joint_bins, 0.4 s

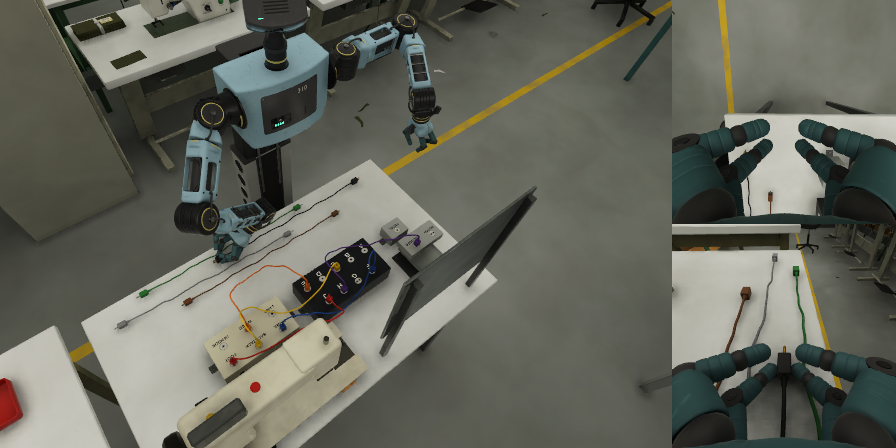R joints 56 41 -132 112 42 -111 -77, 194 -368 30, 0 -87 -50, -100 0 0, 20, tips 19 -19 109, 19 18 108, -19 15 131, -19 -15 131. L joints 83 100 -92 134 -105 89 35, 319 407 228, 1 19 -98, 100 0 1, 24, tips 19 20 109, 19 -20 109, -19 -21 131, -19 21 131. Torso joints 796. Base. Camera 954 -541 1306, -41 38 -83, 61 79 6

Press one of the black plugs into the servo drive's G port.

131 131 128 135 129 124 129 47 128 128 128 128 128 128 128 121 124 128 135 124 128 128 128 128 128 128 128 53 128 128 128 128 128 128 128 128 128 128 128 128 128 128 128 128
